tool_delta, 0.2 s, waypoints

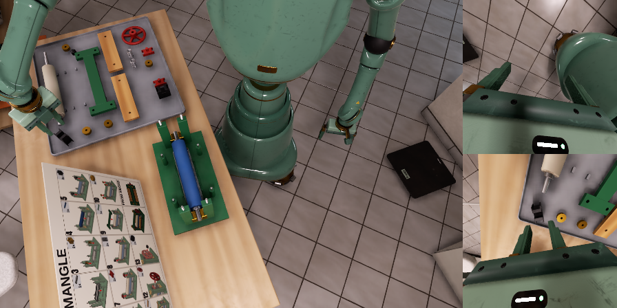R -511 804 456, 0 100 0, 59 0 81, 33. L 464 1244 649, 0 100 -1, -99 0 17, 110. Base. Camera 1765, 1 91 42, 100 -1 0

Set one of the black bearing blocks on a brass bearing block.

R510497508501500502500 L500500500 B500500500
